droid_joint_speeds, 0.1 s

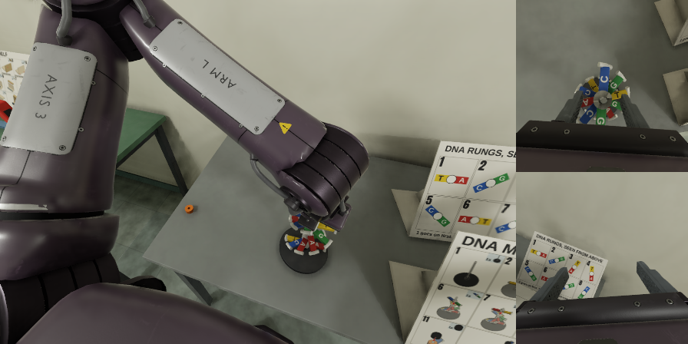R joints 36 108 -42 65 3 58 -105, 509 -669 456, 91 36 -20, 41 -80 43, 110. L joints 129 18 -112 129 -66 -4 13, 413 26 206, 45 -5 -89, -12 -99 0, 60. Torso joints 689. Base. Head 26 47. Camera 126 31 620, 61 30 -73, 44 -90 0

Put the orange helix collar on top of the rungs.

[0.00, 0.00, 0.00, 0.00, 0.00, 0.00, 0.00, 0.00, 0.18, 0.09, 0.19, 0.00, -0.11, 0.29, -0.04, 0.46, 0.000, 0.000, 0.000, 0.00, 0.00, 0.00]
